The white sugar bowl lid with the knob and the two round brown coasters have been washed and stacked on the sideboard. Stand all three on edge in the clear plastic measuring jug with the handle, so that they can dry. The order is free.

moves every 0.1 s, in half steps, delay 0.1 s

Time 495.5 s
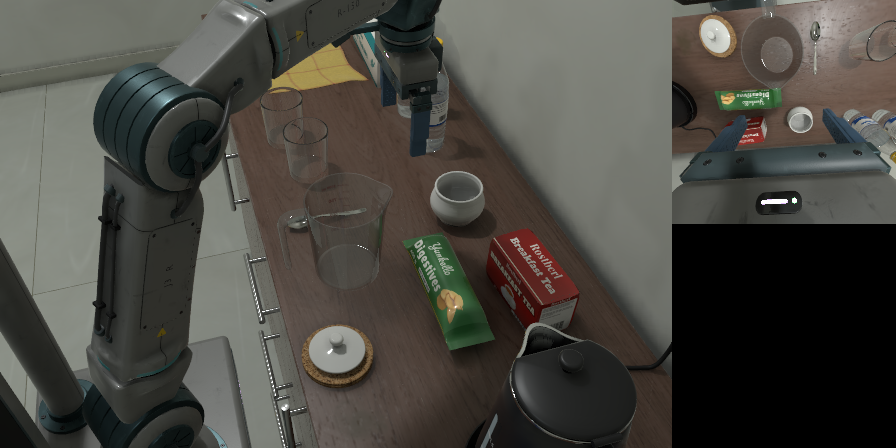C544 R517640444500600501475499597110e457591378

hold
R500500496
R496500491500498500500
R491500479500494500500
R486502467500490500500
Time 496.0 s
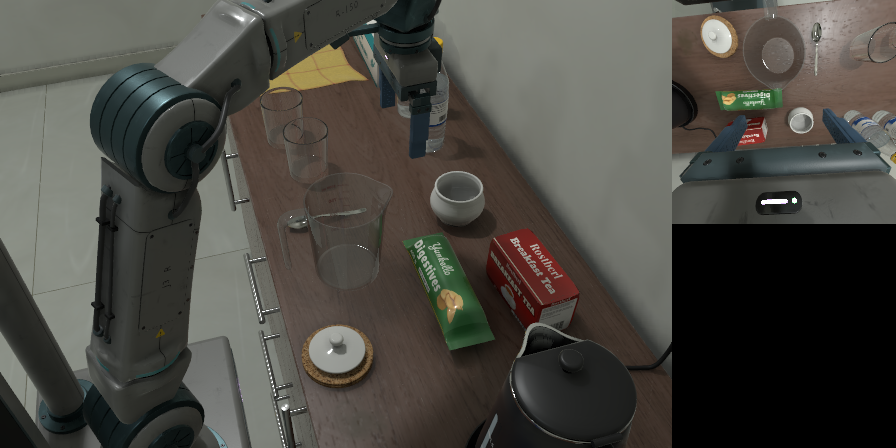C544 R516640442500600501473499596110e455590377

R484502455500488500500
R483506447500484500500
R478510440500482500500
R471512436500480500500
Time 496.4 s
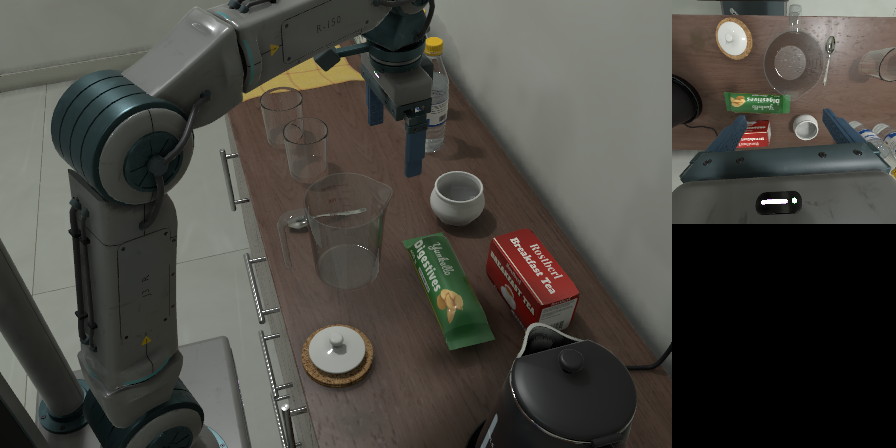C544 R513641432500600501464499593110e450588371

R466516433500478500500
R467520432500476500500
R469526433500476500500
R469530435499476502500
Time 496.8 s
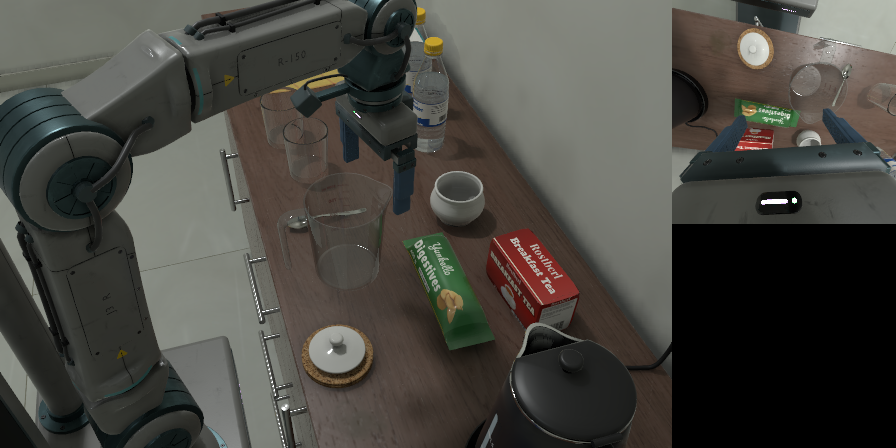C544 R505645418500600502448498586110e439586362

R472536439497474501500
R474542444498474499500
R474548447500474500500
R475550450500474500500
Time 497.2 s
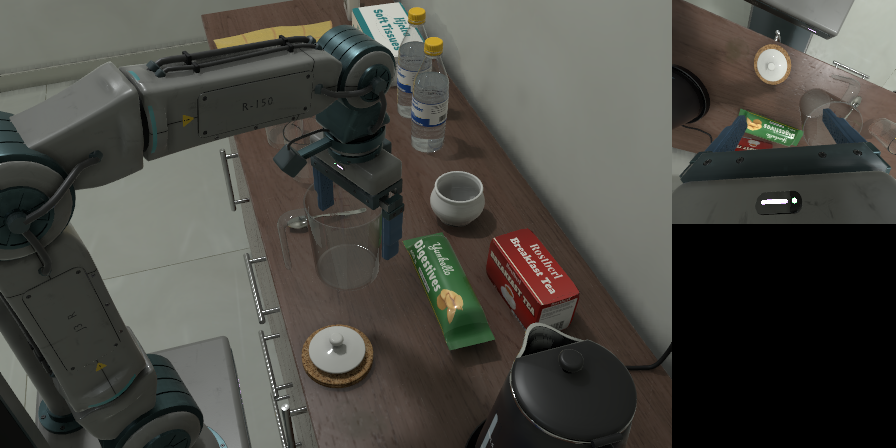C544 R499653405500600501433499575110e429587354

R480552457500476500500
R483552465500478500500
R486554472500480500500
R488556473500482500500
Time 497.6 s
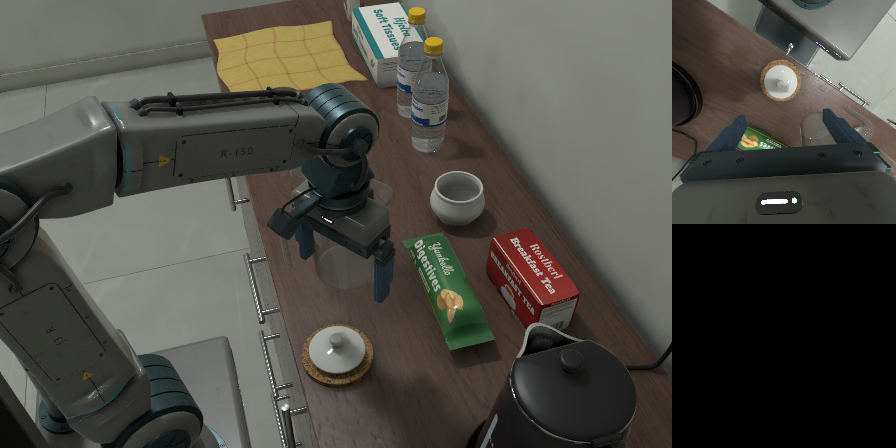C544 R494665396499600501421498562110e423588349

R490558476498484499500
R493560484498486499500
R492558493500490500500
R495554497500494500500
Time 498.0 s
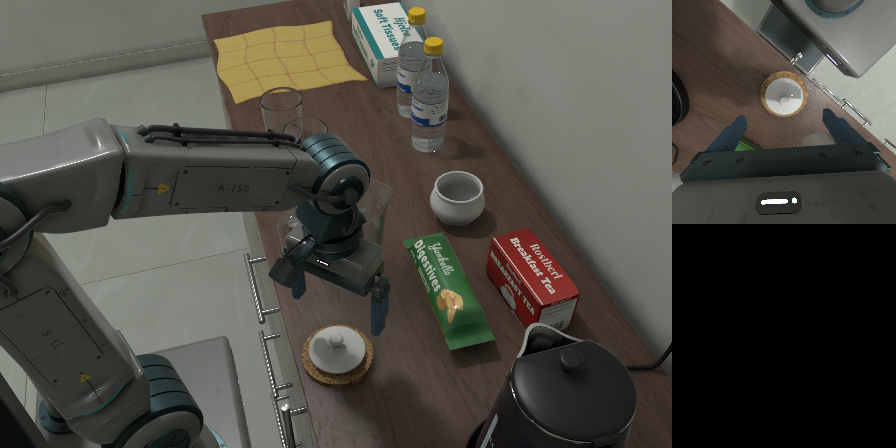C544 R492677392499600501415499552110e422588348

R496546498
R496538498
R496530498
R498520499
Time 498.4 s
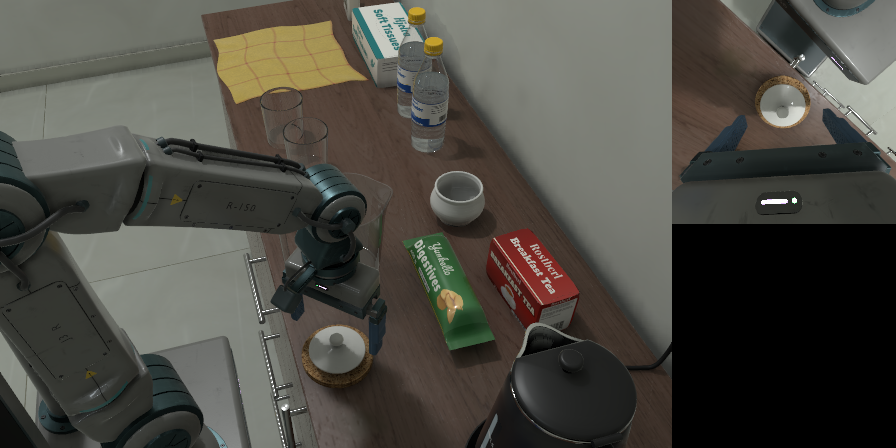C544 R491687392499600501414499551110e425587350

R500510500
R500504500
hold
hold
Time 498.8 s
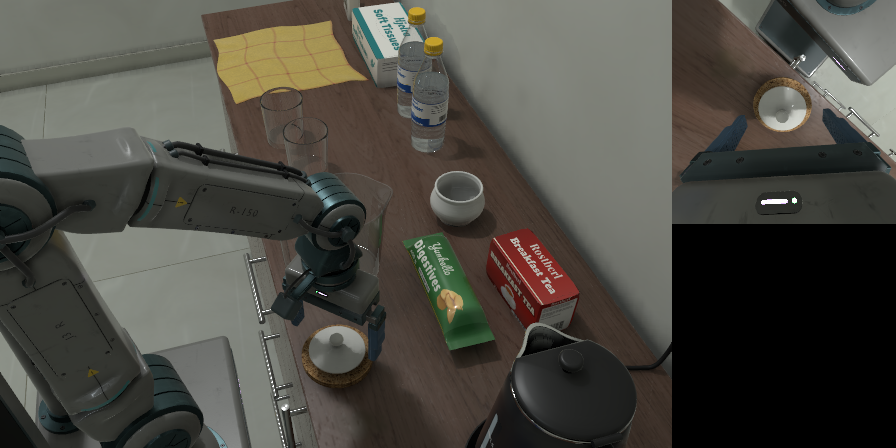C544 R491689392499600501414499551110e426587351

hold
R501502498
R501508498
R501512498499498502500
R501512498
R500512496
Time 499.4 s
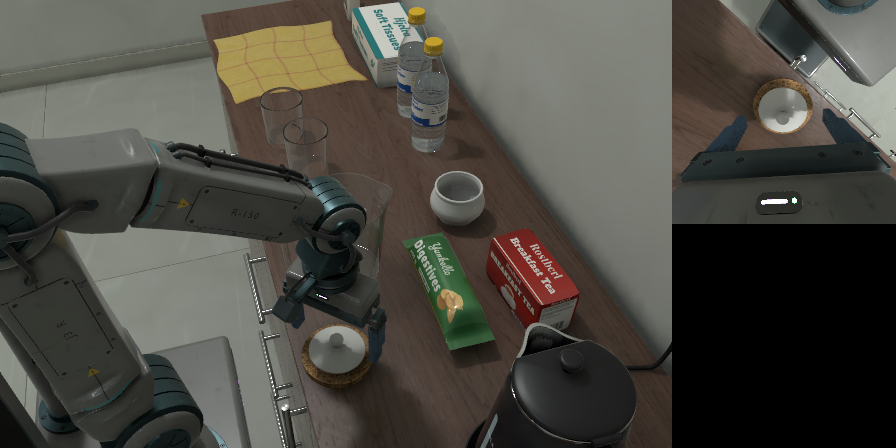C544 R491690391499600501414499550110e427587352

R500512496
R499514497
R501514498
R500512500
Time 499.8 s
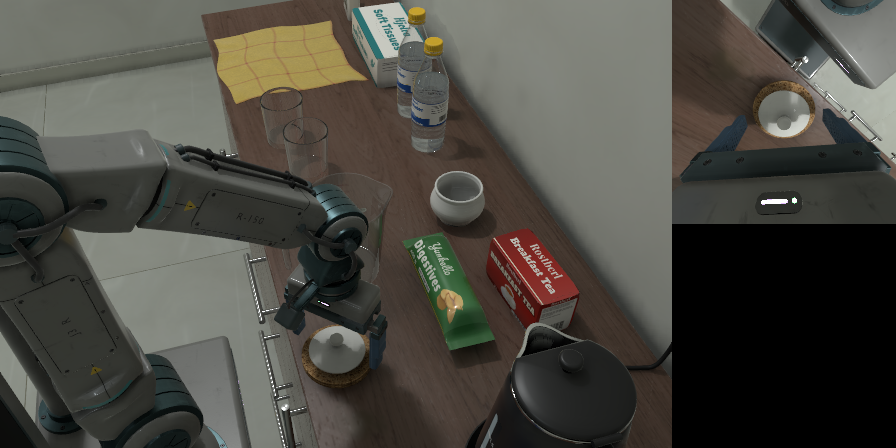C544 R491693391498600500413499550110e429587353

R500510500
R497510501
R498510499
R500512500
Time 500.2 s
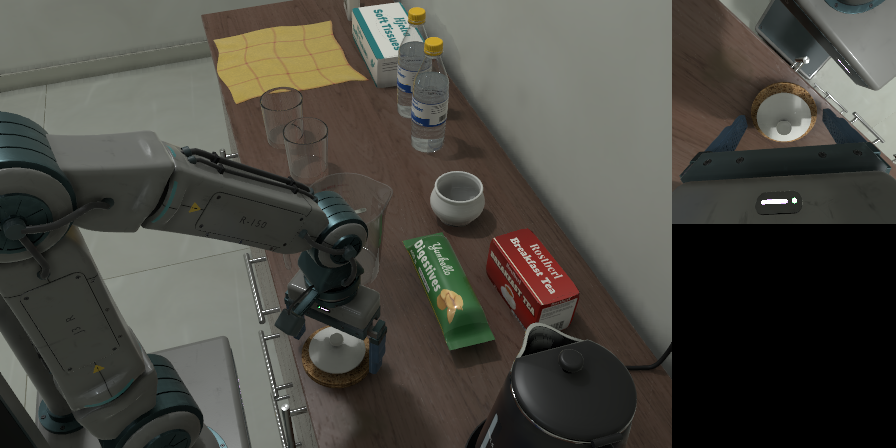C544 R491695391499600500413499550110e430587354

R500510500
R500510500
R502508501
R502508501
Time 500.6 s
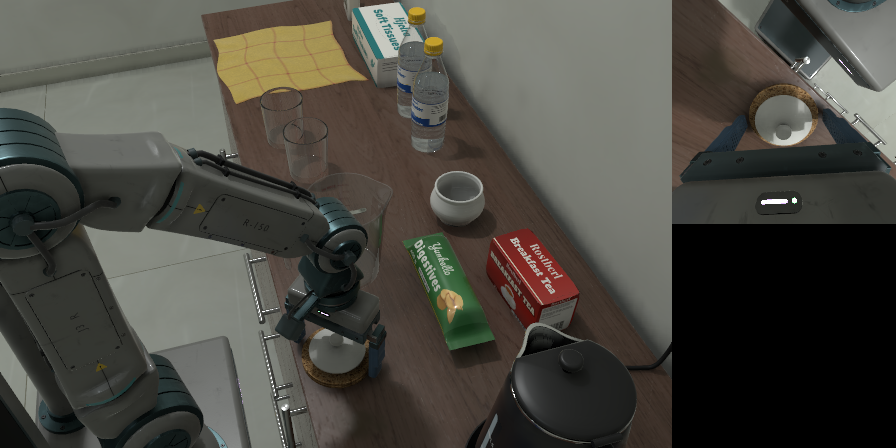C544 R491698391499600500413499550110e431586355

hold
R500504500
R500504500
R498506499
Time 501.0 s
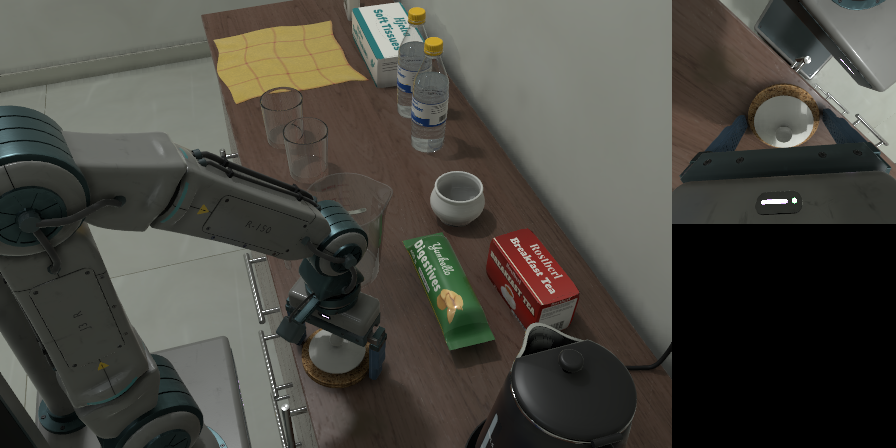C544 R491699391499600500413499550110e432586355

R498504499
R500504500
R500500500
hold
hold
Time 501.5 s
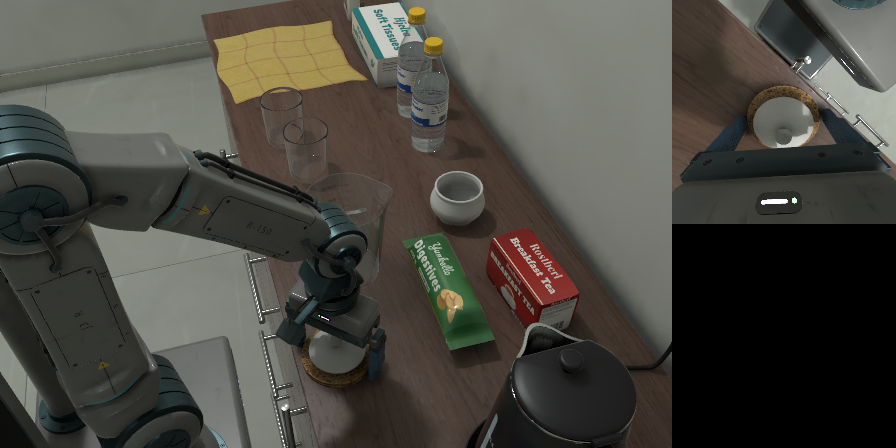C544 R491700391499600500413499550110e432586356

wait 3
R500500500500500500497
hold
R500500500500500500497
hold
R500500500500500500497
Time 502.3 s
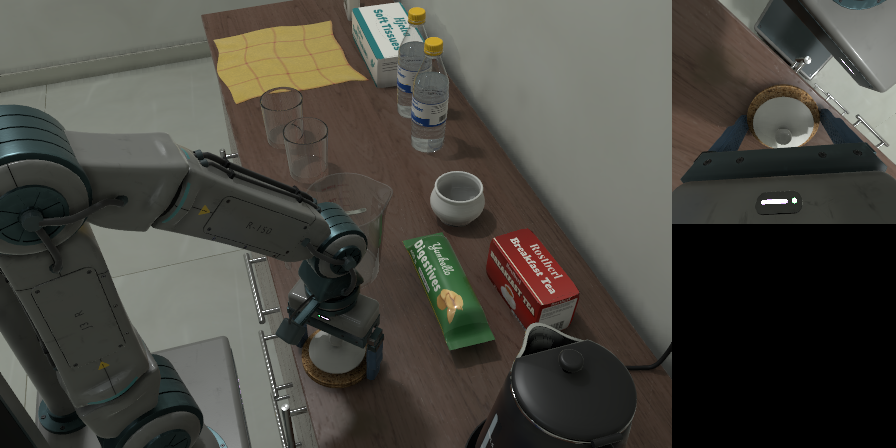C544 R491700391499600500413499550104e432586356

hold
R500500500500500500497
hold
R500500500500500500497
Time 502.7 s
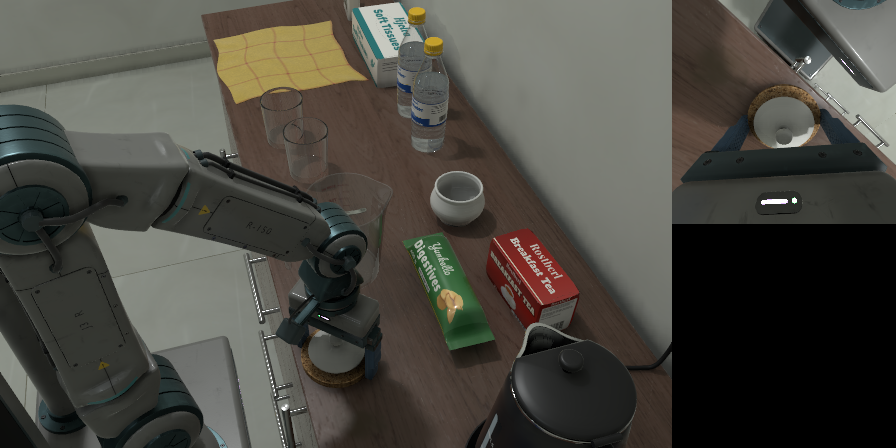C544 R491700391499600500413499550099e432586356

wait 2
R498498499500500500497
R496498503
R492498507
R487498511
R484498512
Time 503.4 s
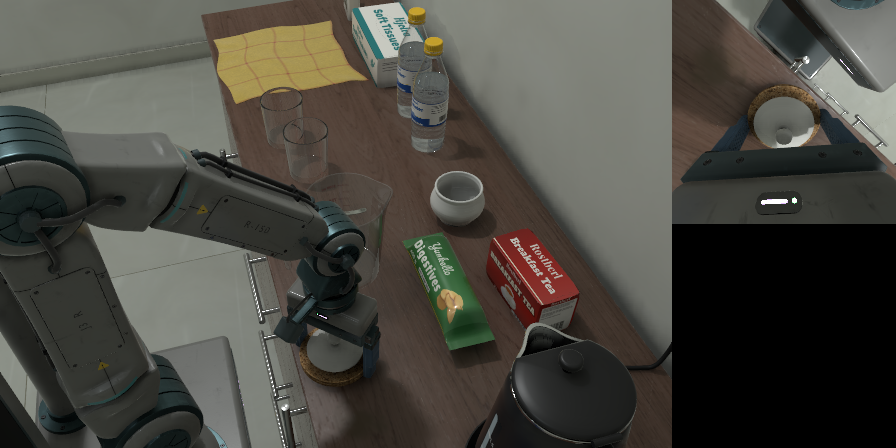C544 R490699392499600500413499550099e432586355

R482500513
R480500516
R479500518
R477500517
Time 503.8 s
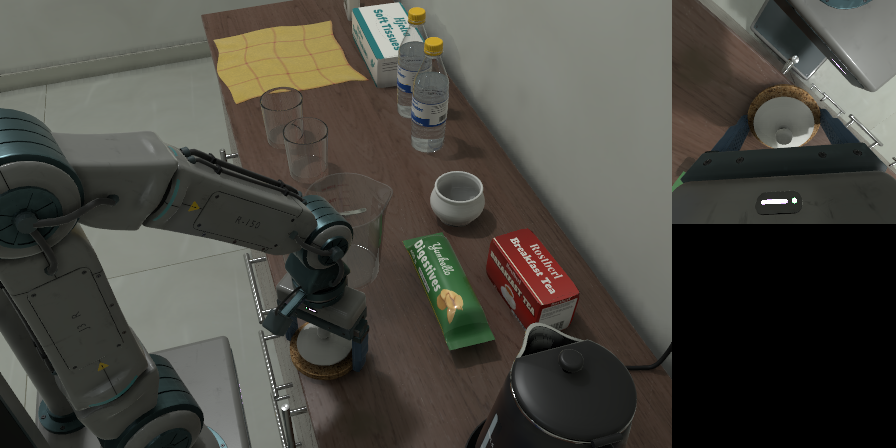C544 R486699394499600500413499550099e430587355

R478500515
R479498513
R481498514
R481500514
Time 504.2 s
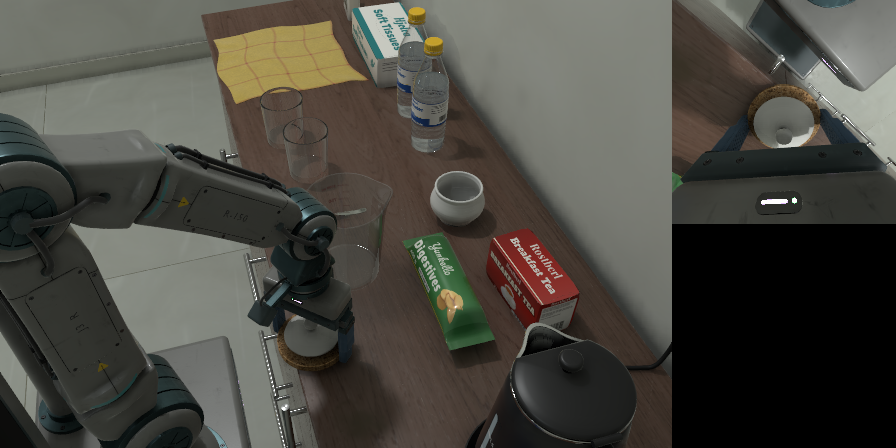C544 R481699398499600500413499550099e428587353

R482502515
R484502512
R488500509
R492500507
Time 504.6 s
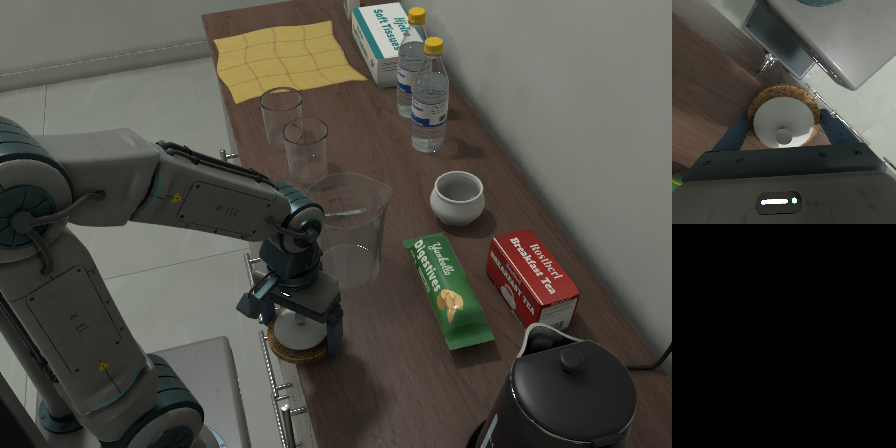C544 R478700401499600500413499550099e428587353

R495500504
hold
hold
R500498500502500501511
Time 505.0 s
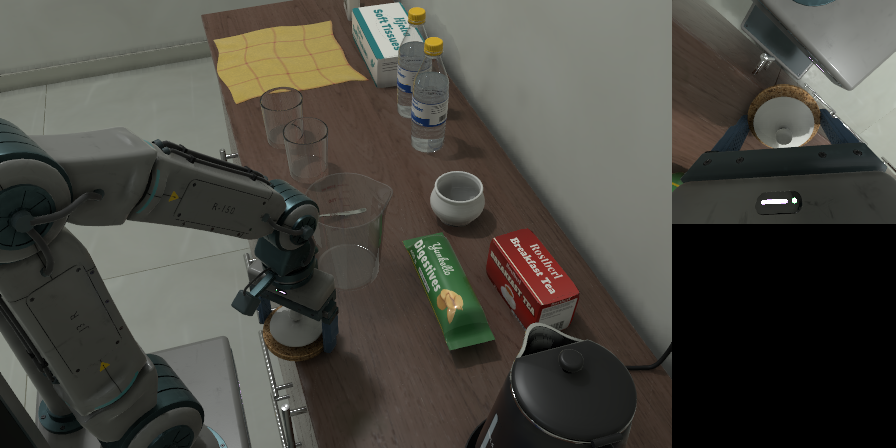C544 R476700402499600500413499550099e428587353

hold
hold
hold
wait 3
R500496500499500497500
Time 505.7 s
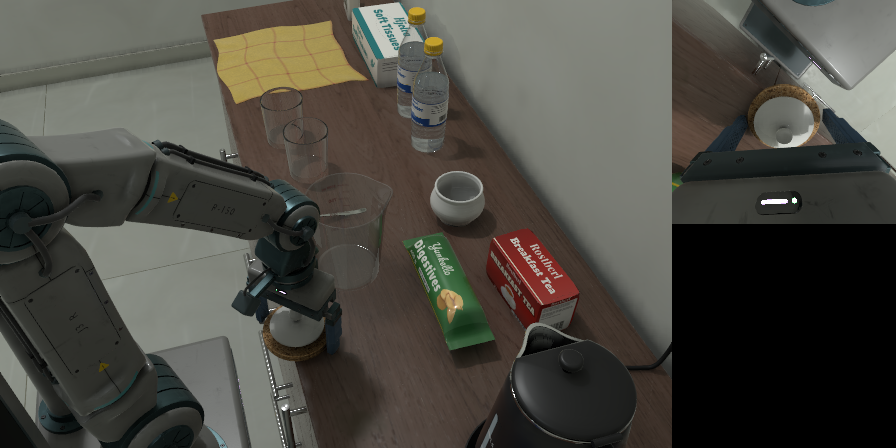C544 R476699402498600501413498550110e428587353

R498494499497500496500
R497492501497500494500
R499490502496500491500
R497488501493500487500
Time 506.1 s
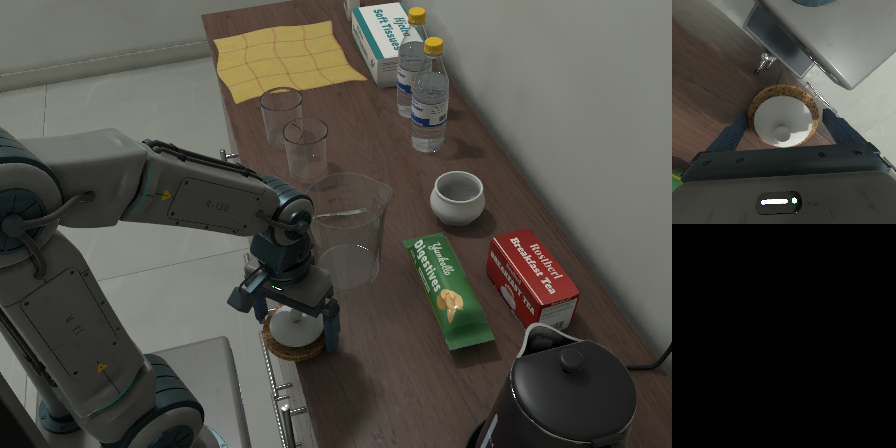C544 R476698402503600499413503550110e425587352

R497486501492500486500
R496484503491500484500
R496484503490500481500
R495484502488500480500
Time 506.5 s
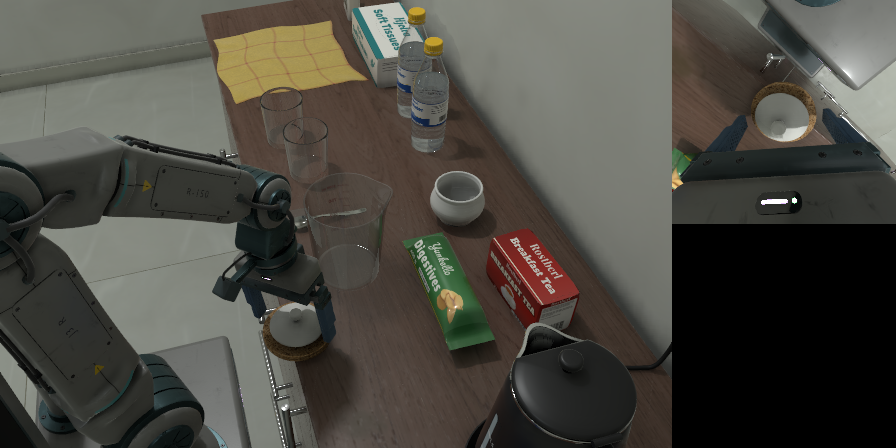C544 R475695402515598492415517549110e421588350

R495484502487500477500
R494486503486500476500
R492488502487500474500
R492490502487500474500
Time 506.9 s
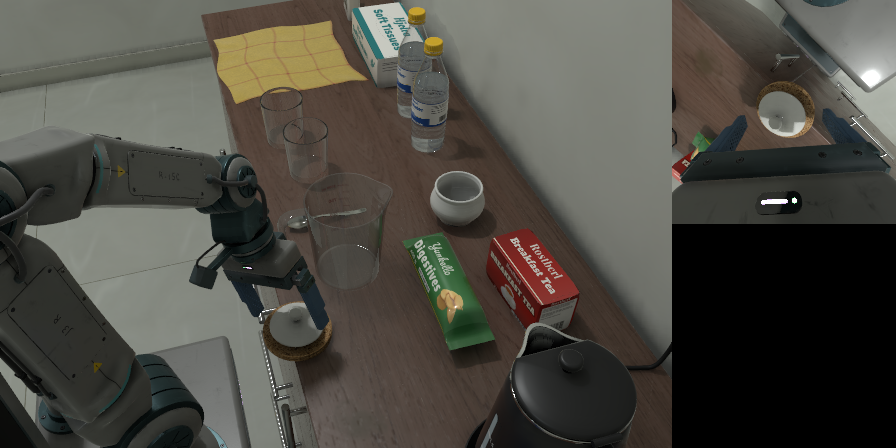C544 R474692403530594483419534547110e419588350

R490490501485500473500
R489494503483500472500
R489496503483500472500
R489498503482500470500
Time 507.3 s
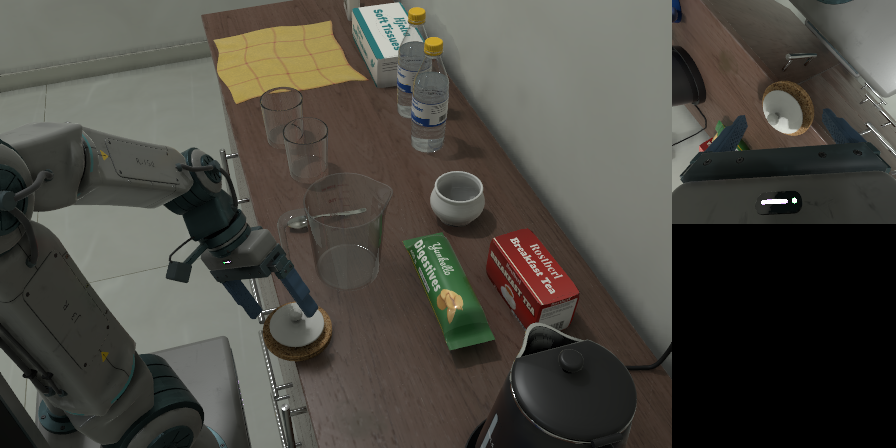C544 R472691403548583473428555542110e420588353

R488500505482500470500
R487502507484500471500
R487502507484500471500
R488504505484500471500
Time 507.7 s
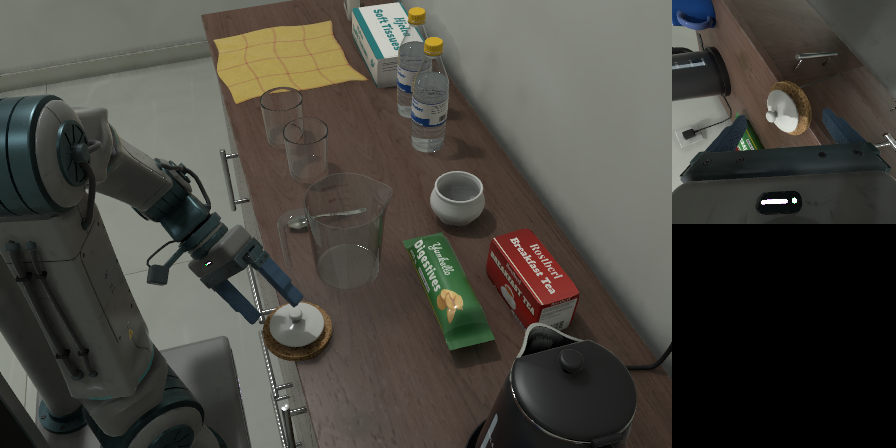C544 R470692404565567464442574534110e430587363

R492508502484500471497
R493508501484500471500
R493508501484500471497
R496508500483502472500
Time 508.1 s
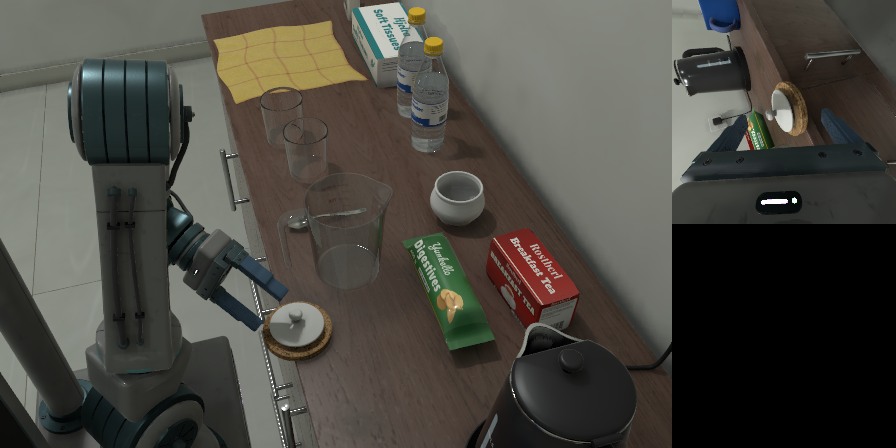C544 R468693405577547457460588524104e447591384

R495506497485502473497
R497508496487500474500
R499508497487498477497
R502510496488500480500e496542566
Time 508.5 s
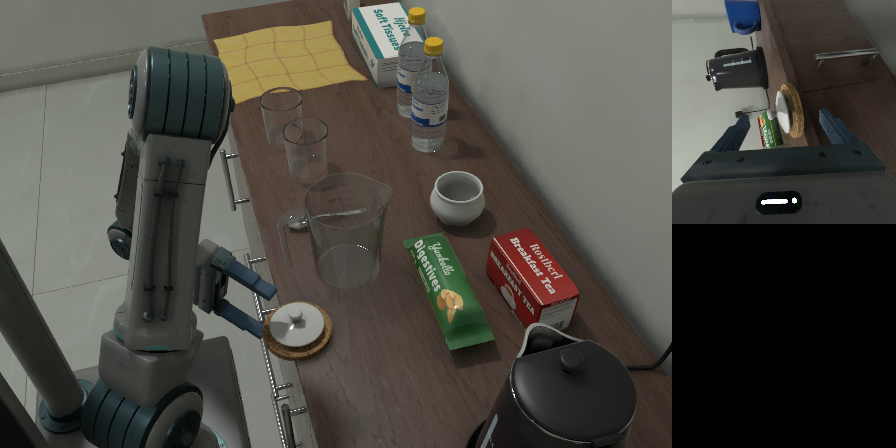C544 R468695404584526453478597514098e454601405

R500510496488500480497e480534557
R500508496489500483500e476532548
R502506496492500486497e480528537
R503506495493500487500
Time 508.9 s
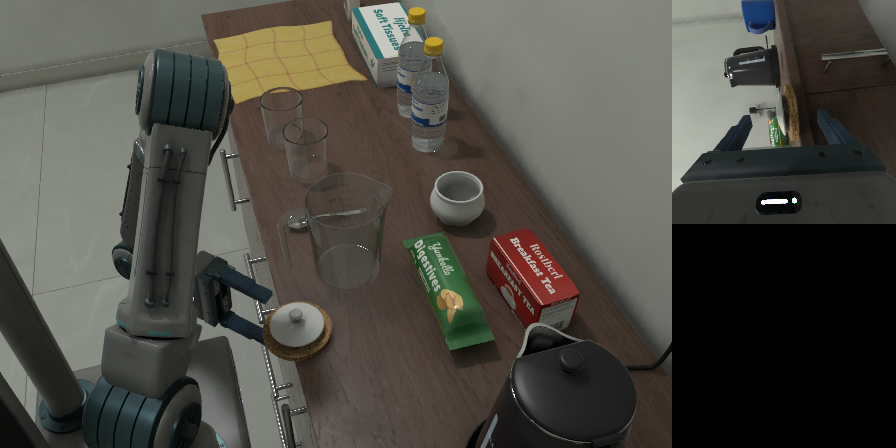C544 R468697403587510452492600505092e451609418

R502506496494500490497e484520525
R502506496497502494500e480510516
R501504498497502496497
R501502498499500497500e489502503
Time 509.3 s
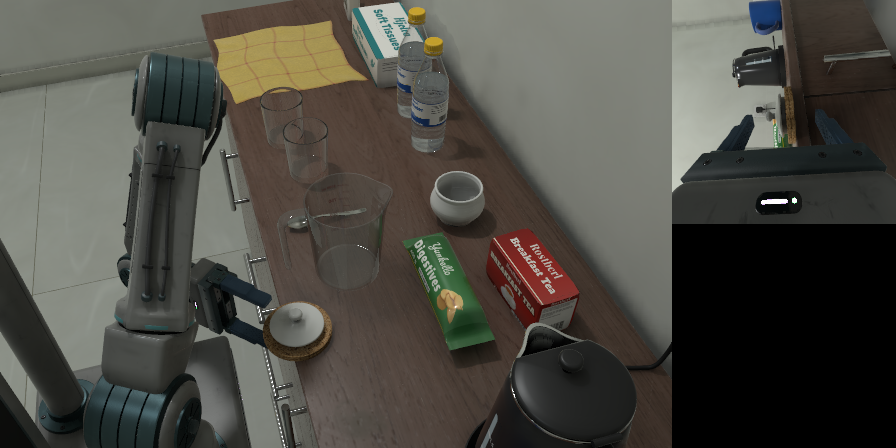C544 R469698402587502451498600502086e448613423

R502500501500500500497e492498498
hold
R500500500500500500497
hold
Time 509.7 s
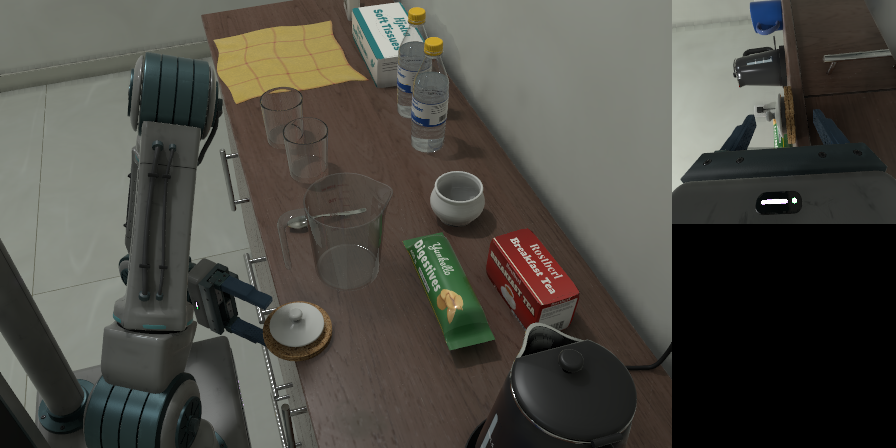C544 R469698403587502451499600502080e447613423

R500500500500500500497
R500500500
R500500500500500500497
hold
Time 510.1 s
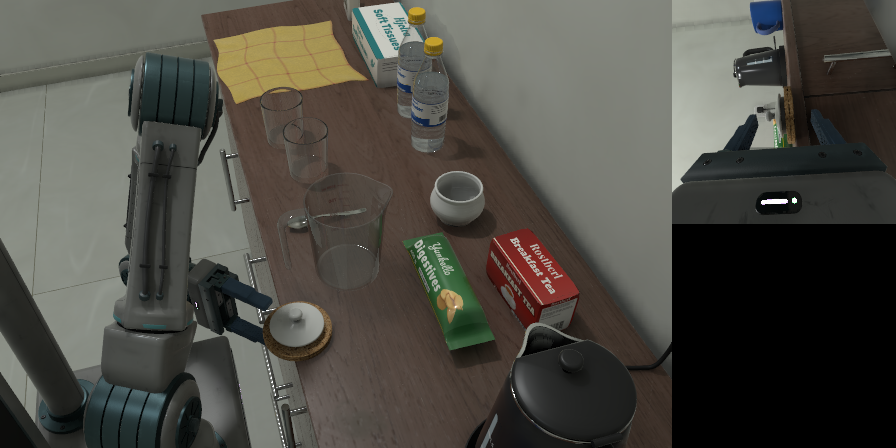C544 R469698403587502451499600501074e447613424

R500500500500500500497
hold
R501500498500500500497
hold
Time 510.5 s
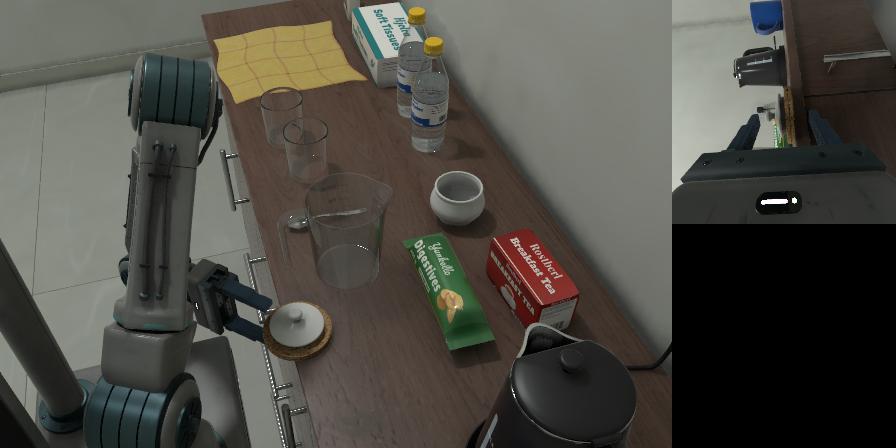C544 R469698403587501451499600501068e447613424

R500500500500500500497
hold
R500500500500500500497
hold
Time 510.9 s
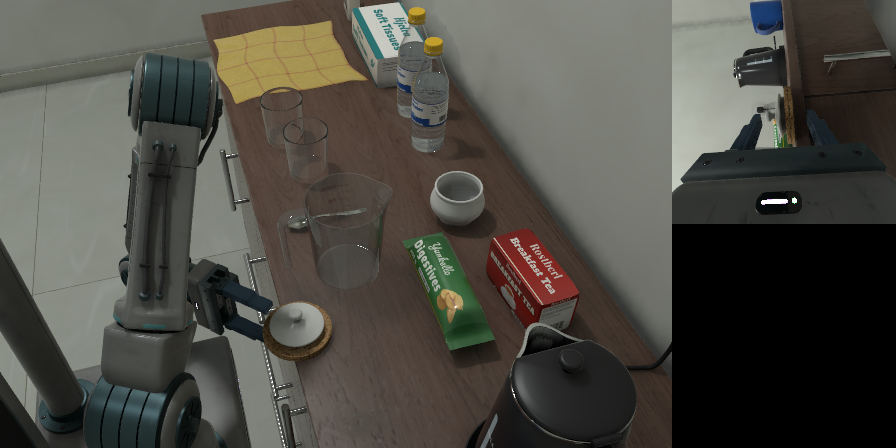C544 R469698403587501451499600501062e447613424

R501500498500500500493
hold
R504498497500500500493e489494494
R507500495
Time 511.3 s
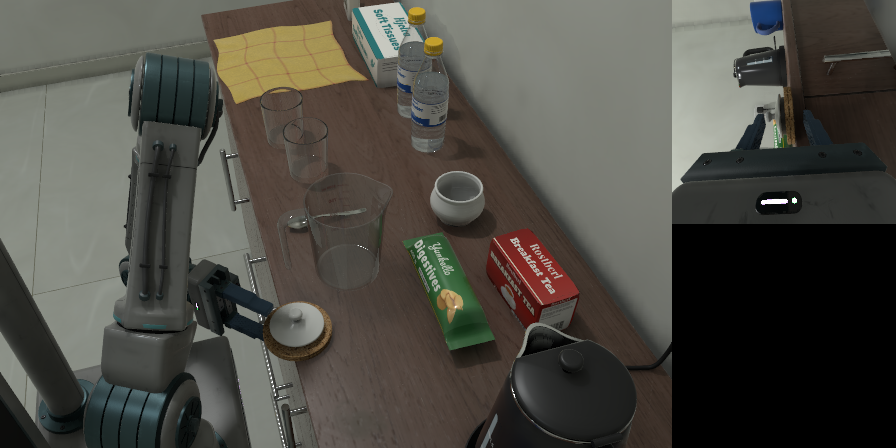C544 R469698402587501451499600501048e447613424

R509500496500500500494
R508502498
R506500497500500500496
R505500496
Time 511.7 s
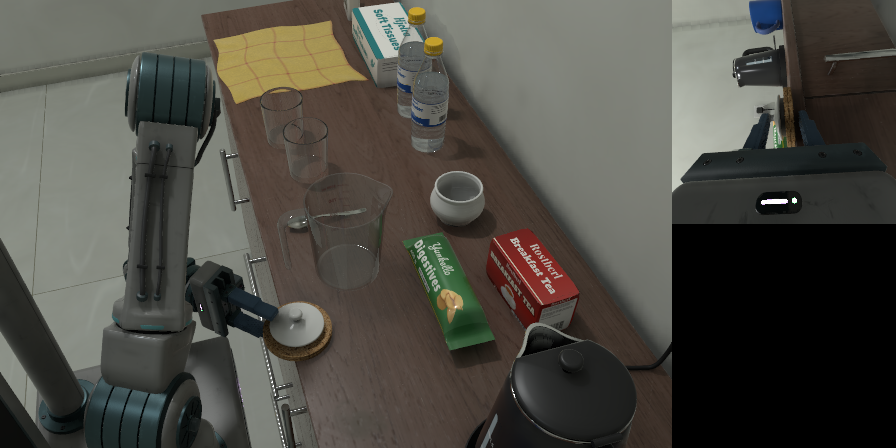C544 R471698402587501451499600501038e446612423

R504500497
hold
R501500498500500500493
hold
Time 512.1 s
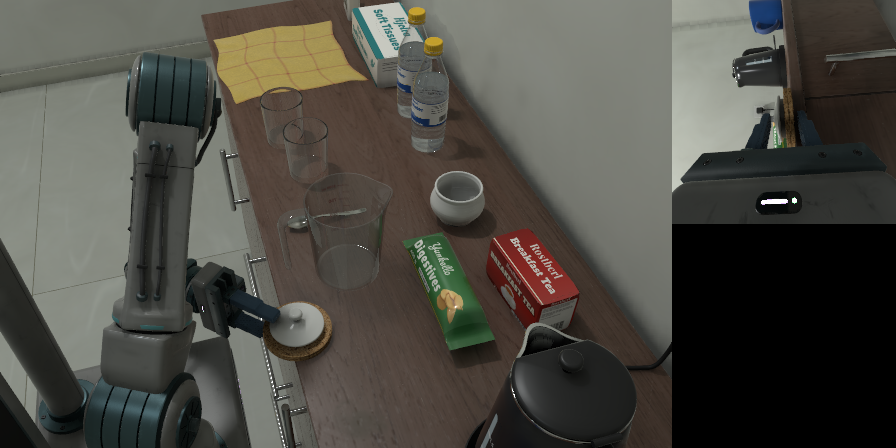C544 R472698401587501451499600501031e446612423

R500500500500500500493
hold
R500500500500500500493
hold
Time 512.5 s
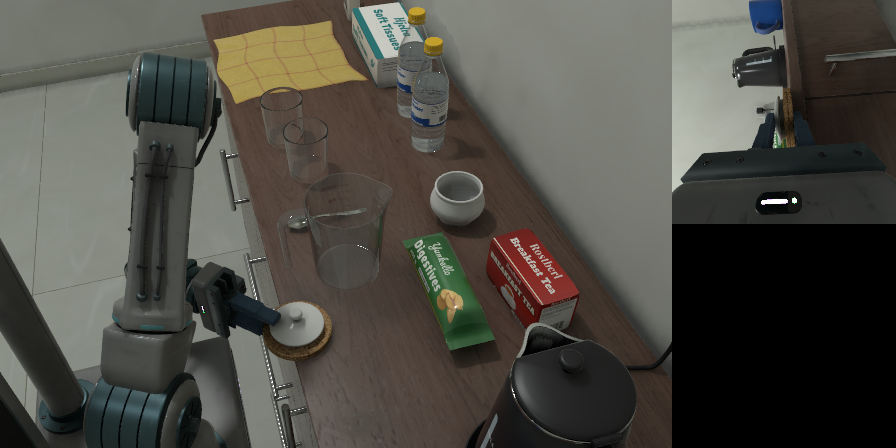C544 R472698401587501451499600501025e446612423

R500500500502500501493
hold
hold
hold
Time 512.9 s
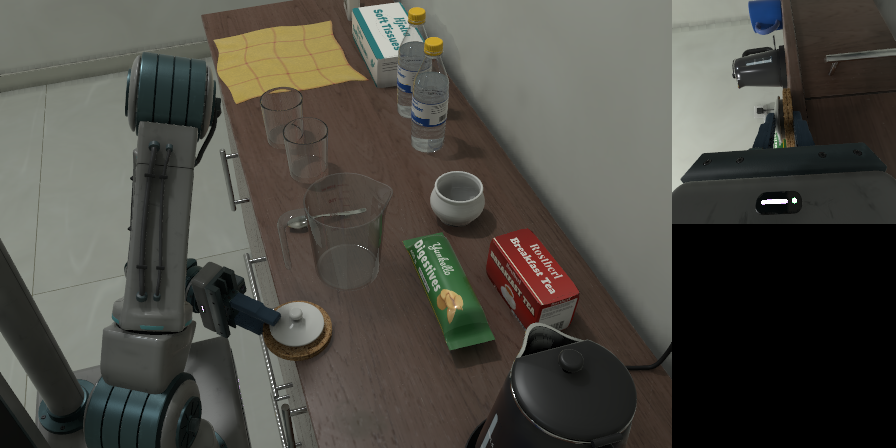C544 R472698401587501450499600502025e446612423

hold
hold
hold
hold
R500500500499498502500
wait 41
R500498500
R500494500
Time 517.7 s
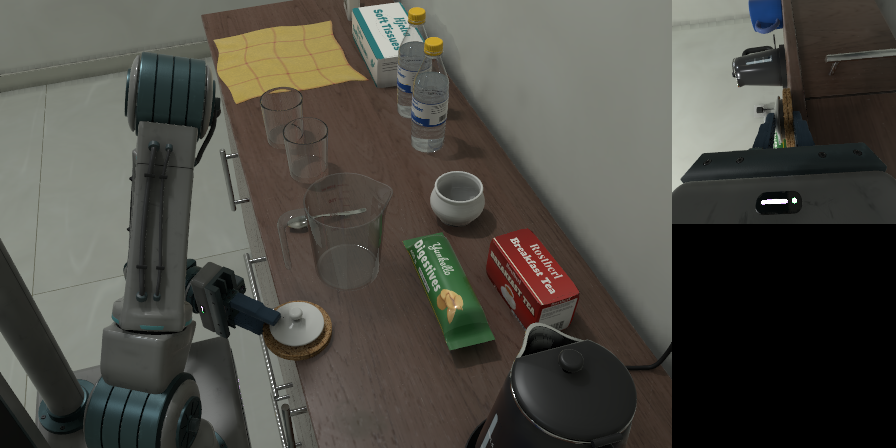C544 R472698401587501451499600501025e446612423

R500490500
R500486500502500501500
R502484501503500504500
R506482501503500506500
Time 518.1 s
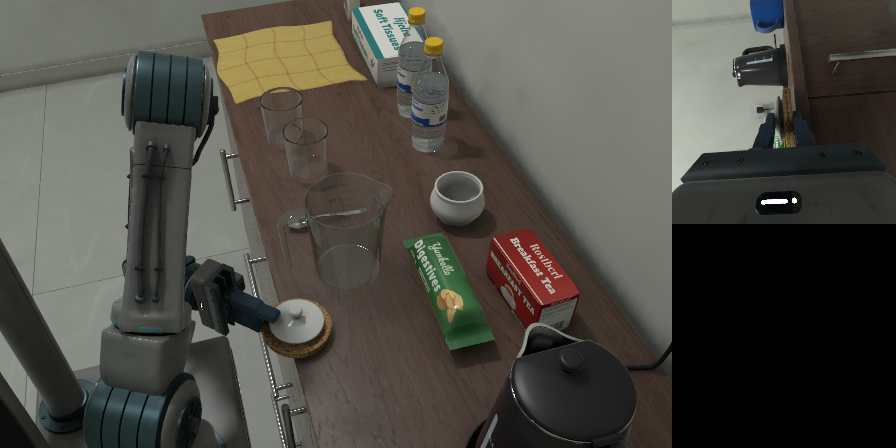C544 R472696401587503451498600502025e446610420

R506484501505500507500
R504488502505500507500
R501492503503500506500
R501494503
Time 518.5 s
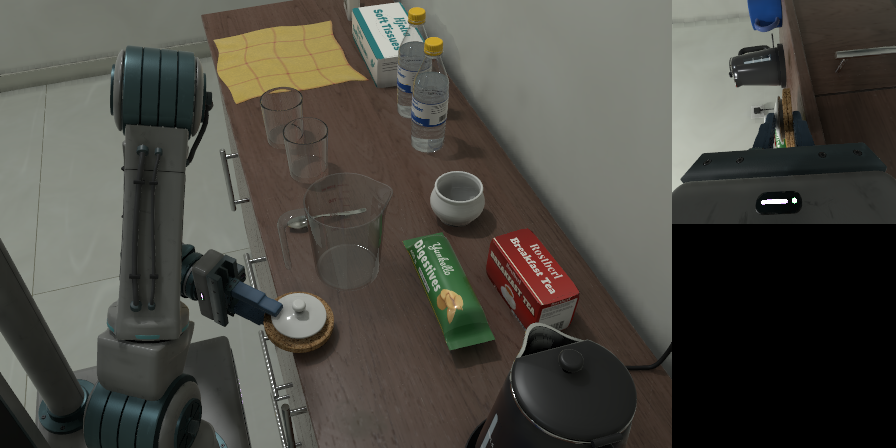C544 R472693402587510451492600506025e446603411

hold
R499498502500500500500
hold
hold
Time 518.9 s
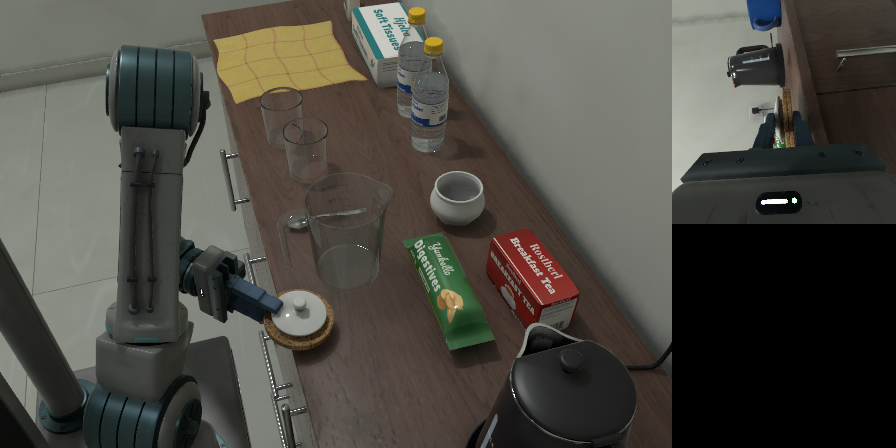C544 R472693402587511451491599506025e446603411

hold
hold
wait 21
R501498498502500501500
R501494498501500503500
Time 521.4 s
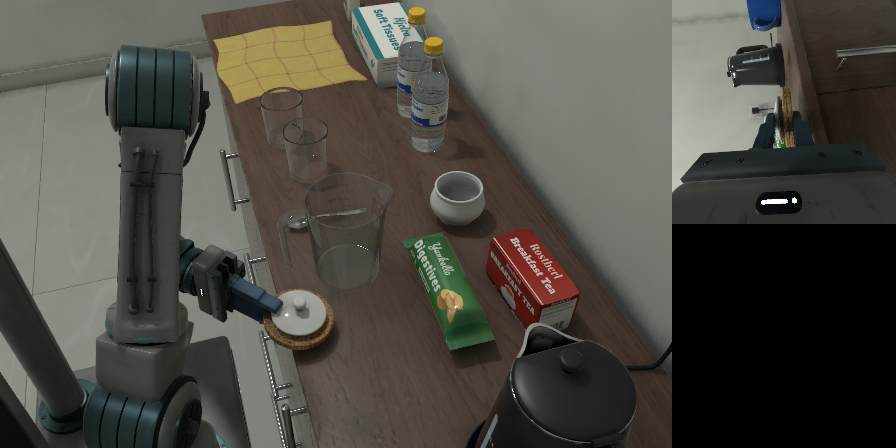C544 R472693402587511451491599506025e446603411

R502490496503500504500
R502486496503500506500
R503484495504500509500
R503480495506500510500
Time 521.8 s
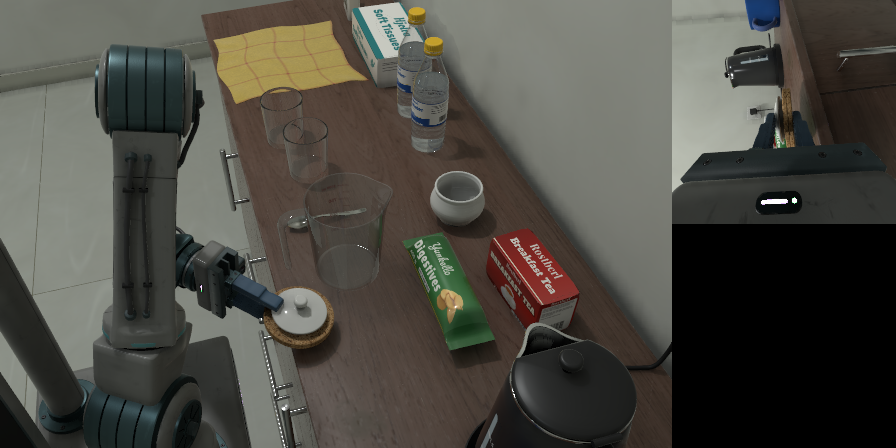C544 R473690402586516452487599508025e445599406

R506476497508500511500
R509472496508500514500
R509472496509500516500
R507468495509500516500
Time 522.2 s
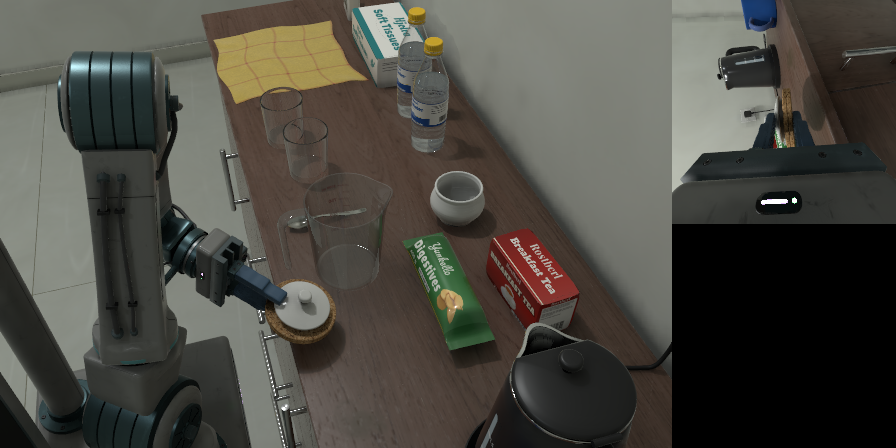C544 R474685401584527453477596514025e443592391

R507464495510500519500
R507460495512500520500
R509458496512500520500
R512458500511500522500
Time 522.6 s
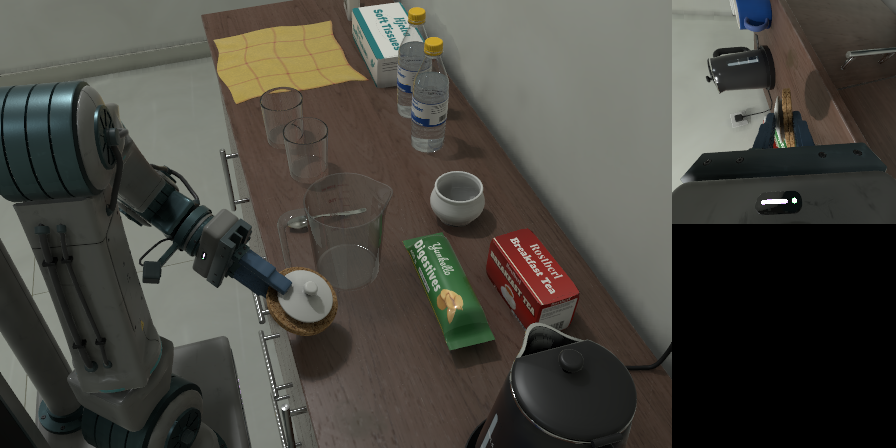C544 R476676400578544456462590523025e432587363

R511458504513500523500
R511456506514500524500
R510452508514500524500
R512452507514500524500
